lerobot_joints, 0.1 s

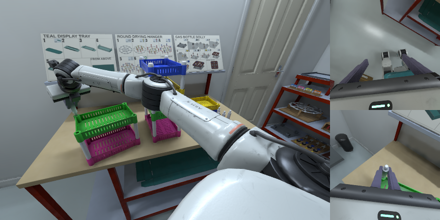R joints 97 16 -86 44 -113 59 33, 805 -185 259, 71 0 -71, 0 -100 0, 18. L joints 101 36 -71 130 -66 103 -82, 281 117 232, 0 0 -100, 0 -100 0, 128. Torso joints 354. Base. Head -51 30. Camera 127 -70 529, 55 -67 -50, -77 -63 0
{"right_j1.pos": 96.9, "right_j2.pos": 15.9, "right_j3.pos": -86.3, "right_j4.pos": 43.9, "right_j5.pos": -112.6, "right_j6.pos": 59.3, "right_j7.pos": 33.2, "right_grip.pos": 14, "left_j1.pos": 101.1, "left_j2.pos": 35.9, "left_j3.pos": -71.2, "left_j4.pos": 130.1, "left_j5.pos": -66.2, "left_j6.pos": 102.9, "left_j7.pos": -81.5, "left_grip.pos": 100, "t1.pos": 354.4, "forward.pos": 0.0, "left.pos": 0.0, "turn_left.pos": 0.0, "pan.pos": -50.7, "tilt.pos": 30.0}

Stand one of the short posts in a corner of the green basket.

{"right_j1.pos": 96.1, "right_j2.pos": 16.2, "right_j3.pos": -86.6, "right_j4.pos": 44.5, "right_j5.pos": -113.0, "right_j6.pos": 58.7, "right_j7.pos": 33.8, "right_grip.pos": 0, "left_j1.pos": 101.1, "left_j2.pos": 35.9, "left_j3.pos": -71.2, "left_j4.pos": 130.1, "left_j5.pos": -66.2, "left_j6.pos": 102.9, "left_j7.pos": -81.5, "left_grip.pos": 100, "t1.pos": 354.4, "forward.pos": 0.2, "left.pos": 0.0, "turn_left.pos": 0.0, "pan.pos": -50.6, "tilt.pos": 30.0}
